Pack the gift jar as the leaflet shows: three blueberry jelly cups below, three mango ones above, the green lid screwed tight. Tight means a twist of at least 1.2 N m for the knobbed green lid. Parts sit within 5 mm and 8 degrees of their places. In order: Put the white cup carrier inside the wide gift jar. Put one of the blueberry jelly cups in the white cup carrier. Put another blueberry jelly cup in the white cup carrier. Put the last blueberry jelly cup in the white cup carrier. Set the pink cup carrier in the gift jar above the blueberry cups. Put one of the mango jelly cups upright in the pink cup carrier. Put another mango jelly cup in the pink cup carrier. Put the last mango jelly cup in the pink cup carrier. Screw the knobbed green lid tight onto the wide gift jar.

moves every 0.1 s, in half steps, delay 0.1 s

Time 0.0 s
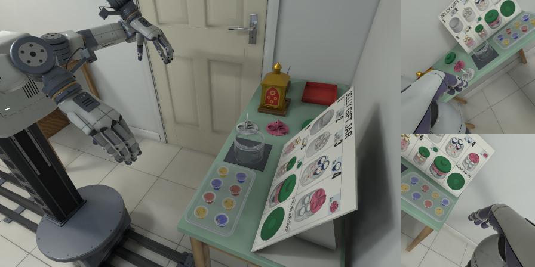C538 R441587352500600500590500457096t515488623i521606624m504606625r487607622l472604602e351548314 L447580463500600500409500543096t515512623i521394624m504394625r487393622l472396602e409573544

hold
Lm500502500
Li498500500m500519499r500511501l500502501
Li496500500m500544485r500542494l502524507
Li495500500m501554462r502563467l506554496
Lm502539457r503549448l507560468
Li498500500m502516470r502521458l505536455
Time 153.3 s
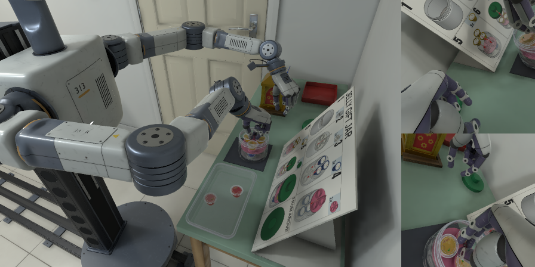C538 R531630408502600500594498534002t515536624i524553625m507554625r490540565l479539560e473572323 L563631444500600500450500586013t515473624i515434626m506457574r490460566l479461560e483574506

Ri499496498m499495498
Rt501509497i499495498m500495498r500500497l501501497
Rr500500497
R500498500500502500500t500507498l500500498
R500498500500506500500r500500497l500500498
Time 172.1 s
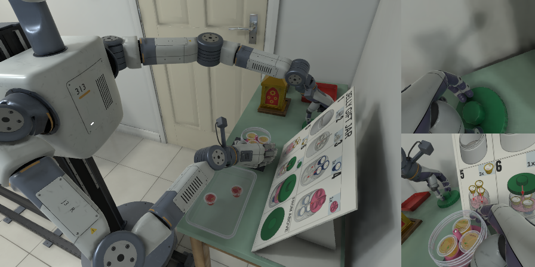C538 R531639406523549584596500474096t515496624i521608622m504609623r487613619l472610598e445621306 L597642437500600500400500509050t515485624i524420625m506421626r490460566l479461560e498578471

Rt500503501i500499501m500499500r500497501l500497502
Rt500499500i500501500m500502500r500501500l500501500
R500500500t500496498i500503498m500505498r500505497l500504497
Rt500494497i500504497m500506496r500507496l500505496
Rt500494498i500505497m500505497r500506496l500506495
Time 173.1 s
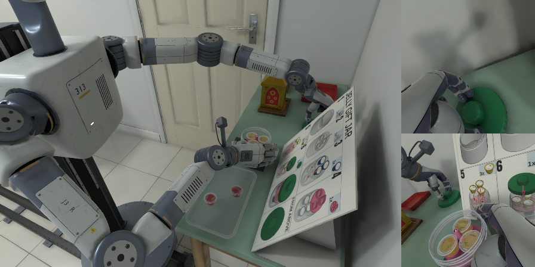C538 R531639406523549584597500474096t512480618i521615618m504616619r487618615l472615594e445621306 L597642437500600500400500509050t515485624i524420625m506421626r490460566l479461560e498578471

R501500498502500501500t502498499 L500502500
R500504494503500499500t503498499e490510498 L500504500
R503506488504500500500 L498508499
R503506488505500498500t501499500e483516499 L498508499
R504502491 L497506501
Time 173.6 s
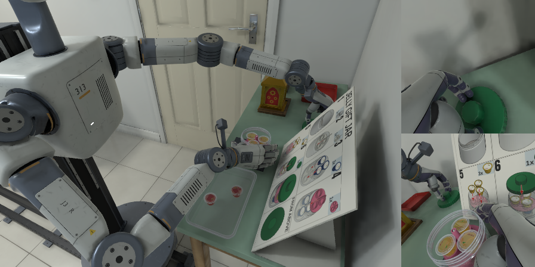C538 R531639404523547585597501474096t515477617i521616617m504617619r487618615l471615594e444623305 L597643437500600500400500509050t515486624i524420625m506421626r490460566l479461560e498579471

hold
hold
hold
Rt500504502i500495503m500494504r500494504l500495504e497506501 Lt500495500i500505500m500506499
Rt500512507i500489507m500488507r500488507l500489508
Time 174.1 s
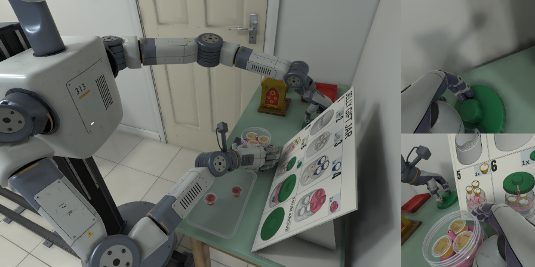C538 R531640403523546586597500474096t515477617i521615618m504616620r487617616l471614595e443624305 L597644437500600500400500509048t515485624i524422625m506422625r490460566l479461560e498579471

R499500502m500488505r500488506l501490508e493510506 Lt500495500i500505500m500505500
R499500502500498500500i500487505m500488503r500487503l501490506 Lt500496500i500505500m500504500
Rt500512502i500487502m500489500r500489501l501491505 Lt500496500i500504500m500504500
Rt500511501i500501499m500488500r500488500l500490505 Lt500496500i500504500m500505500
Rt500502500m500488500r500488500l500489504 Lt500496500i500504500m500504500
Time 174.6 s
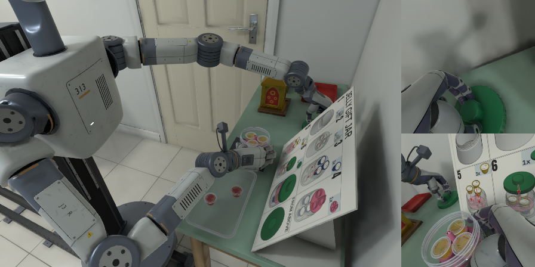C538 R531640404522546586597500475092t515492624i521601625m504598625r487596622l473596607e442625306 L597644437500600500400500509033t515478624i524429625m506430625r490460566l479461560e498579471

Rt500502501i500495502m500498501r500497500l500499500 Lt500496500i500504500m500505500
Rt501519503i499483503m500496500r500499500 Lt500500499i500499500m500501500
Rt501537503i499477503m500494500r500503500 Lt501486497i499505499m500506498r500500498l500500499
Rt501538502i499481502m500491500r501498500 Lt502473492i498512497m499512495r500500497l501500497
Rt501542502i500476500m500486499r501495500l500497501 Lt504464486i498518494m499517492r500500497
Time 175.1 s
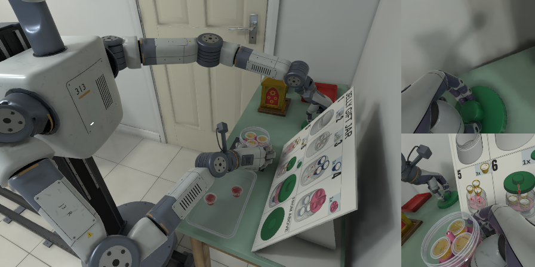C538 R531640404522546586597500475089t515493624i521598626m504597625r487594622l473594607e442625306 L596644437500600500400500509028t515475624i523431625m506432625r490460565l479461559e498579471

Rt501540502i500475500m500485499l500496502 Lt503466487r500500497l501500497
Rr500495500 Lt503466487i498519494m500518493r500500497
Lr500500497l500500498
Lt504465486r500500497l500500498
hold
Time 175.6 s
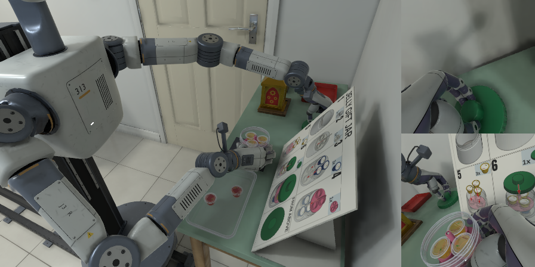C538 R531640404522546586597500475089t515493625i521597625m504596625r487592621l473590609e442625306 L597644437500600500400500509027t515475624i524433625m507433625r490460560l479461554e498579471

Li497517495r500499497l500499498
hold
hold
L499484502i497518494r499499498l500499498
L496466500
L485448500500498500500
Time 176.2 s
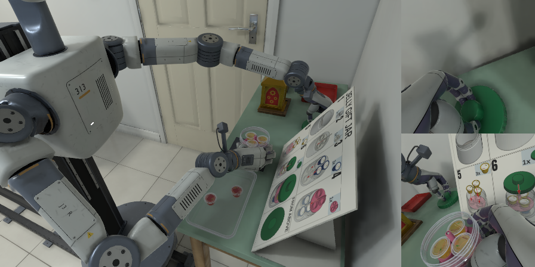C538 R531640404522546586597500475089t515493624i521597625m504596625r487592621l473590609e442625306 L597642437500600500400500509027t515474624i524432625m507433625r490459557l478459552e497577473

L470444498502496501500r500498499
L455448499502492501500
L441456495499488502500e484454554
L438462493499486502500
L437464495499486502500
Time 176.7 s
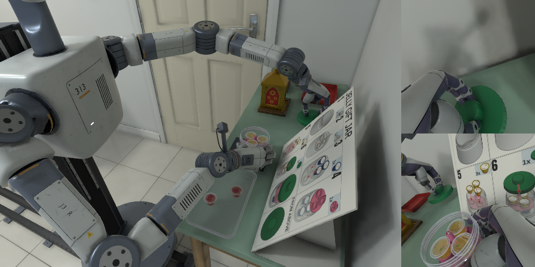C538 R531640404522546586597500475089t516493625i521597625m504596625r487592621l473590609e442625306 L587630436500600500400500502027t515474624i524432625m507433625r490457556l478459551e494567485

L437464495500488500500
L434464496500488500500
Rt499541502r500496500 L436466493501488503500
L437470485501486503500
L438480472499486502500e492478510
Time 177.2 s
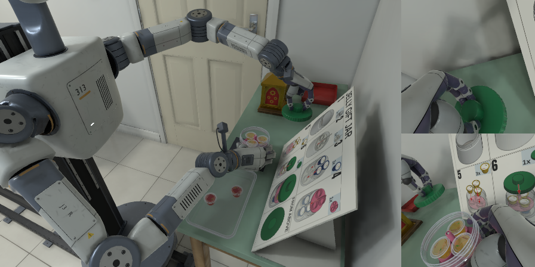C538 R531640404522546586597500475089t515493625i521597625m504596625r487592621l473590609e442625306 L571621435500600500400500491027t515474624i524432625m507433625r490457556l478459551e489561494

L439488464499488502500
L439492459501488503500
L440494457502488501500
L441496456500488500500
L440498457499488502500
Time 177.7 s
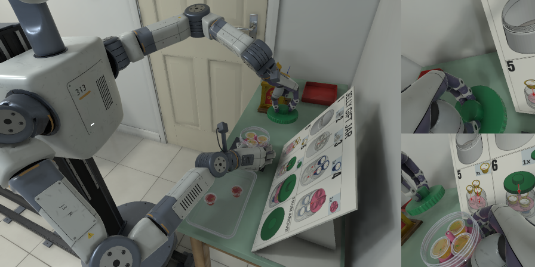C538 R531640404522546586597500475089t515493625i521597625m504596625r487591621l473590609e442625306 L556618426500600500402500480027t515474624i524432625m507433625r490457556l478459551e490558493

L440496457499486502500
L439496459502486501500e512484472
L440496457502488501500
L442496458500488500500
L445504460499490502500
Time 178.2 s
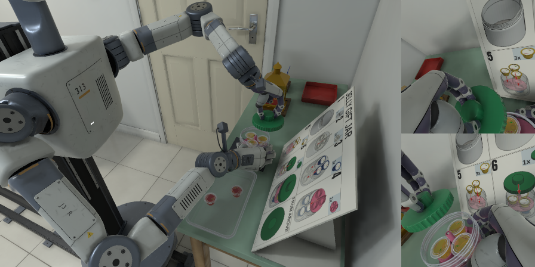C538 R531640404522546586597500475089t515493625i521597625m504596625r487591621l473590609e442625306 L541617416500600501405500470027t515474624i524432625m507433625r490457556l478459551e492555486

Rt499540502r500495500 L455510464499492502500
L469518472
L478520480
L489514489t505465486l500499500
hold
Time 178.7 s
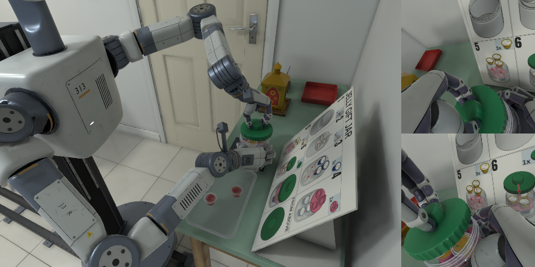C538 R531640404522546586597500475089t515493625i521597625m504596625r487591621l473590609e442625306 L532621408500600500406500465027t515474624i524432625m507433625r490457556l478459551e495557481

hold
hold
L500502500
L501506503
L501510503
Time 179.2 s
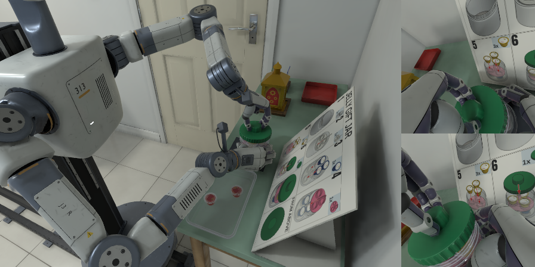C538 R531640404522546586597500475089t515493625i521597625m504596625r487591621l473590609e442625306 L532621408500600500406500465027t515475624i524432625m507433625r490457555l478458551e495557481

L502510501e499498497
L500508500
L500508500
Rt498539502m501486500 L500508500
L500508500
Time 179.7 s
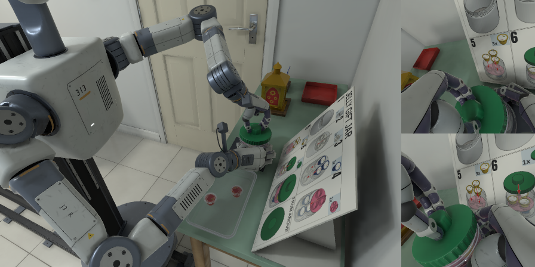C538 R531640404522546586597500475089t515493625i521597625m504596625r487591621l473590609e442625306 L532624408500600500406500465027t515475624i524432625m507433625r490457555l478458551e495557480

L501508498
L501508498
L500508500
L500506500
L501506498
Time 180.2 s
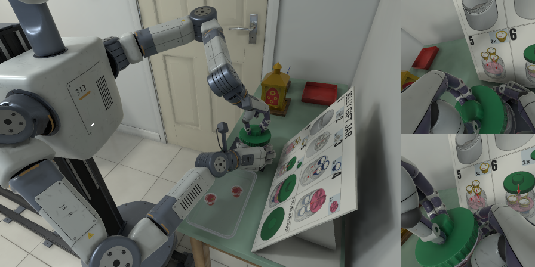C538 R531640404522546586597500475089t515493625i521597625m504596625r487591621l473590609e442625306 L532625408500600500406500465027t515475624i524432625m507433625r490457555l478458551e495558480

L501508498
R500500500500500500500 L501500498
hold
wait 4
L503502499500506500500
L503504499500522500500
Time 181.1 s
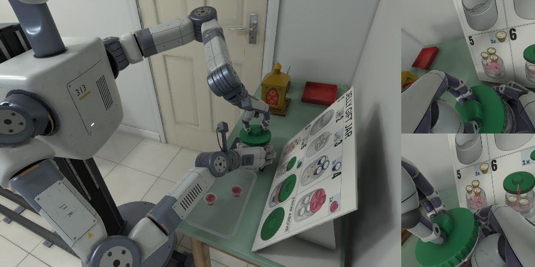C538 R531640403522546586597501474089t514493625i521597625m504596625r487591621l473590609e443625306 L532625408500600500406500465027t515475624i524432625m507433625r490457555l478458551e495558480

L502506501500540500500
L500508500500558500500
L501506498500572500500
L501508498499584502500
Rt500538502m500486499 L501508498499590502500
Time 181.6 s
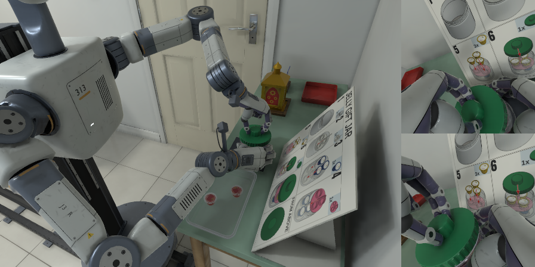C538 R531640403523546586597501474089t514493625i521597625m504596625r487591621l473590609e442625306 L532625408500600501400500507027t517475624i523432625m507434625r490457555l478458551e490560492

L501508498499596502500
L499508497500596500500
L498508499497596501500t501464486m499516493
L498508499497594501500
L500508500497594501500
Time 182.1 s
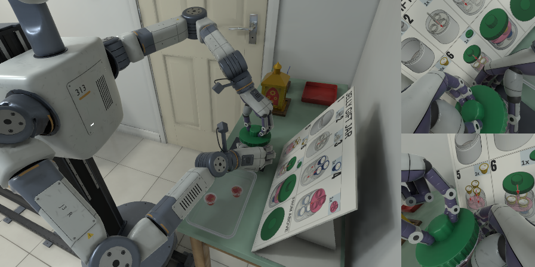C538 R531640403523546586597501474089t514493624i521597625m504596625r487591621l473590609e442625306 L532625408500600501435499576027t518475624i523432625m506434625r490457555l478458551e485563502

L500510500500596500500
L500510500499596502500t499465486
L498510499499596502500
L498510499499596502500
L498510499499598502500
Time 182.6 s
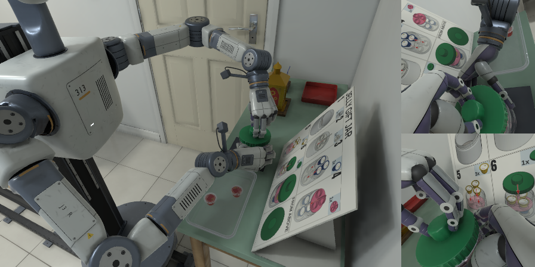C538 R531640403523546586597501474088t514493624i521597625m504596625r487591621l473590609e442625306 L532626408500600501509499600027t517475624i523432625m506434625r490457555l478458551e490572495

L498510499499598502500
L498508499499596502500
L499510502499596502500
L499510502501592503500t498465486
L499508502502582501500
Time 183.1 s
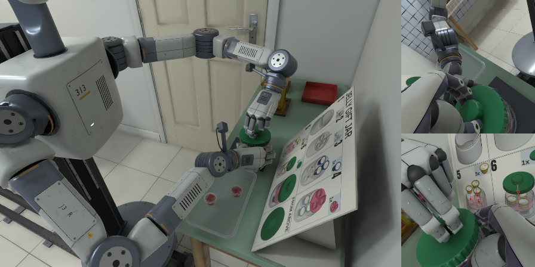C538 R531640403523546586597500474088t514493624i521597625m504596625r487591621l473590609e442625306 L532626407500600499578500563027t517475624i523432625m506434625r490457555l478458551e497576474

L499508502502568501500
L499508502500554500500
L500508500502538501500
L500508500502520501500
Rt501537502i500476500m500487499r501495501
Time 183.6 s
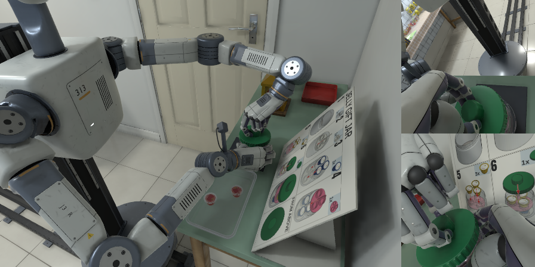C538 R531640403523546586597500474088t514493624i521597625m504596625r487591621l473590609e442625306 L531626407500600500598500521027t516475624i523432625m506434625r490457555l478458551e499576463

hold
L500508500500502500500
hold
L502500501500500500500t499470490i499515496m500514495
Rr501497500 Lt499487497i500506499m500506498
Lt500501500i500499500m500499500
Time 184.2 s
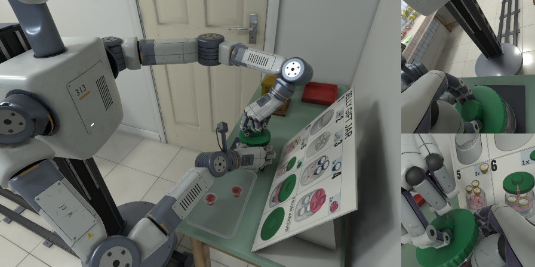C538 R531640403523546586597500474088t515493624i521596625m504596625r487590622l473590609e442625306 L532626407500600500598500520027t516475624i524432625m506433625r490457555l478458551e499576463

L500500500500490500500t500503500i499497500m500498500
L500500500500472500500t500504500i499496500m500496500
L500500500500448500500t499513500i499487500m500487500r500502504l501502502
L499500502500428500500t499511500i500488500l500501503e488506571
L499500502500408500500t499506500i500494500m500493500r500502507l501502505
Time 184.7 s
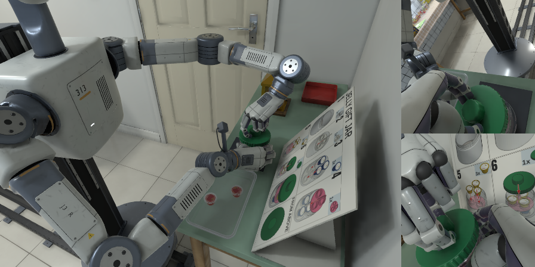C538 R531640404522546586597500475088t515492624i521596625m504595625r487590622l473590609e443625306 L532626407500600501587500549051t515487625i523420626m506421625r490458559l478459553e498577471

L499500502500392500500r500500504l500501504
L499498502498384499500t500499500r500500504e459496613
L499498502498382499500l500500502
L497498501498390499500r500500502
L498500499498398499500r500500502l500500502e466464566
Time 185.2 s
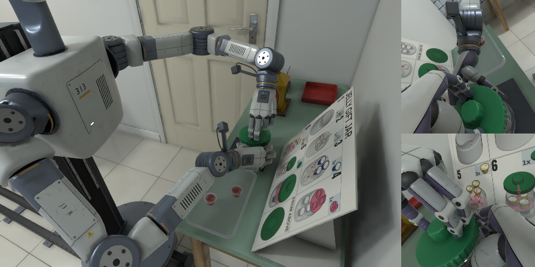C538 R531640404522546586597500475088t515492624i521596625m504595625r487591622l473590609e442625306 L532626408499600501512499599053t515487624i523419626m506420625r490459564l478460558e489575495

L498500499498406499500
L498500499498412499500r500501501l501501502
L498500499498416499500
L499500497500418500500e498490504
Re500502500 L501500498500412500500
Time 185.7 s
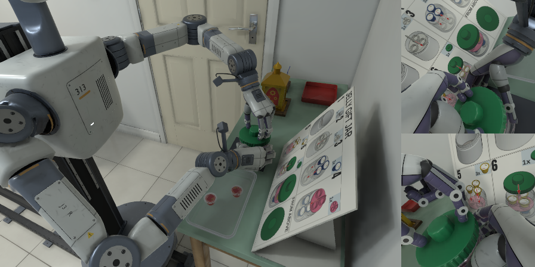C538 R531640404522546586597501475088t515492624i521596625m504595625r487590622l473590609e442625306 L531626408499600500441499581053t515487624i523419626m506420625r490460566l479461560e485568503

Rt502537503r500496500 L501500498500406500500
L502502501501396498500
L503500499503390499500e537494437
L501500498503392499500
L500500500502404501500
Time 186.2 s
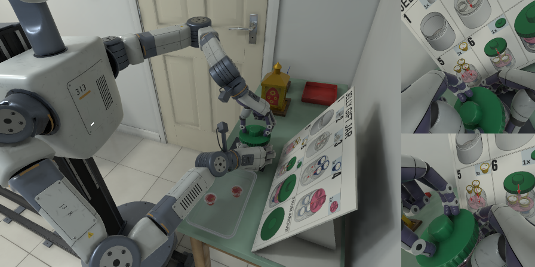C538 R531640404522546586597500475088t515492624i521596625m504595625r487590622l473590609e442625306 L532625407500600500400500507053t515487624i523419626m506420625r490460566l479461560e491568492

L499502502502426501500
L499504502502446501500e518500451
L498504499502470501500
L500502500502488501500
hold
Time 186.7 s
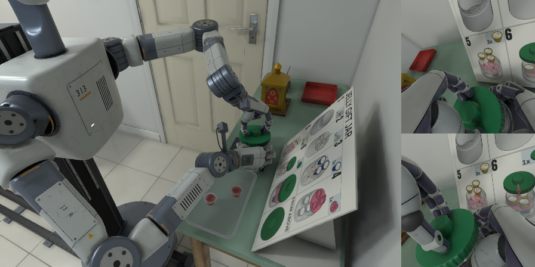C538 R531640404522546586597500475088t515492624i521596625m504595625r487590622l473590609e443626306 L532626407500600500405500467053t515487624i523419626m506420625r490460566l479461560e495569482

hold
Li501501500
hold
Lt500495500i500505500m500505500
L499500502
L498500504t500495500i500505500m500505500
L498500504t500496500i500506500m500505500
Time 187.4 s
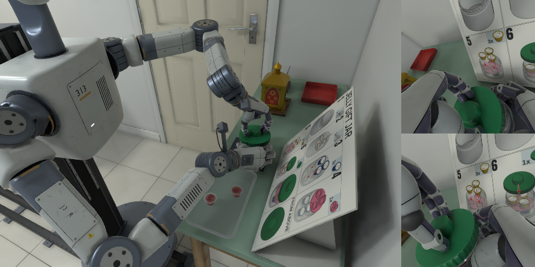C538 R531640404522546586597500475088t515492624i521596625m504595625r487590622l473590609e443626306 L532626408500600500405500467045t515483624i524423626m506424625r490460566l479461560e495569482

Lt500496500i500506500m500505500
Lt500496500i500506500m500505500
Lt500496500i500506500m500505500
Lt500496500i500506500m500505500
Lt500495500i500506500m500500499
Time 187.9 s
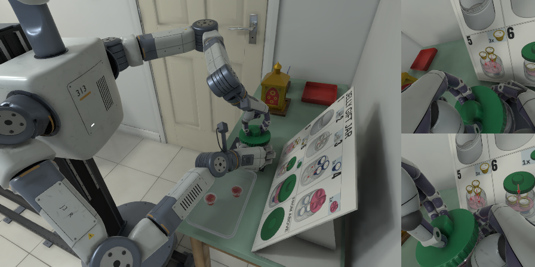C538 R531640404522546586597500475088t515492624i521596625m504595625r487590622l473590609e443626306 L531626408500600500405500467031t515478625i524431626m506431626r490460566l479461560e495569482

Lt500494499i499504499m500503499l500500499
Lt501481495i498510497m500509497r500500498l500500498
Lt503469488i498516494m499516494r500500497l500500497
L500502500500506500500t502475492i498514496m499512496r500500497l501500497
L500504500500522500500t502475492r500500497
L500506500500542500500i498514496m500512496r500500497l501499497
L499510502500560500500t502471490i498516495m500514495r500500497
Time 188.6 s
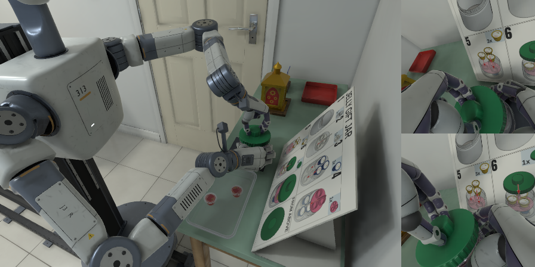C538 R531640403522546586597500475088t515492624i521596625m504595625r487590622l473590609e443626306 L531626408500600500403500476027t516475624i523432625m505433625r490460562l479461556e494569486

L500510500499568502500t502468488i498518494m500515494r500500497l500500498
Rt501536503i499476501 L500508500499574502500t502466487i498519494r500499497l500500498
L500508500499576502500
L498508499500574500500t501466486m500515494r500499498l500499498
L498508499499572502500
